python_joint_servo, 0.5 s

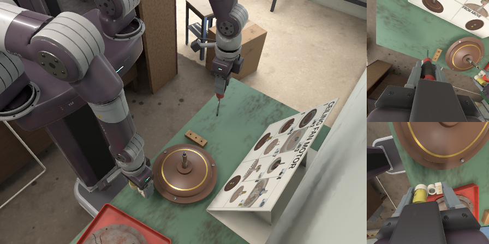R joints -18 35 46 95 3 4 -75, 357 -94 85, 0 0 -100, 100 0 0, 68. L joints 12 13 34 103 0 29 -1, 393 260 249, 0 0 -100, 20 -98 0, 33. Torso joints 851. Base. Camera 679 -282 865, -38 47 -80, 78 63 0
right.servo_j([-0.308, 0.608, 0.800, 1.653, 0.048, 0.076, -1.309])
right.gripper.move(0.068)
left.servo_j([0.210, 0.223, 0.597, 1.806, -0.001, 0.513, -0.009])
left.gripper.move(0.033)
torso.move(0.851)
base.move(0.000, 0.000, 0.000)

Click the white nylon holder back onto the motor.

right.servo_j([-0.401, 0.479, 0.699, 1.703, -0.001, 0.266, -1.117])
right.gripper.move(0.058)
left.gripper.move(0.023)
